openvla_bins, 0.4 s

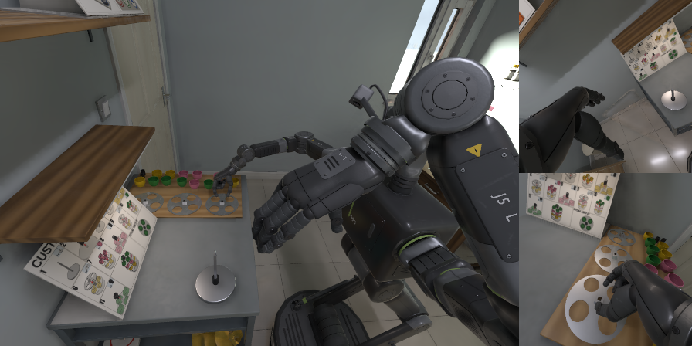R -175 100 1106, -5 98 17, -99 -3 -12, 21, tips 15 22 124, 15 72 125, 6 44 74, -9 40 66, -22 39 60. L 59 81 344, -9 83 56, 98 -2 18, 96, tips 15 12 123, 21 -106 124, 4 -106 125, -13 -107 122, -28 -104 102. Base. Camera 783, 9 -82 -56

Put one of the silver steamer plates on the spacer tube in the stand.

128 129 127 128 128 128 56 128 128 128 128 128 128 128 128 128 128 128 128 128 128 128 128 128 128 128 128 128 255 128 128 128 128 128 128 128 128 128 128 128 128 128 128 128 128 128 128
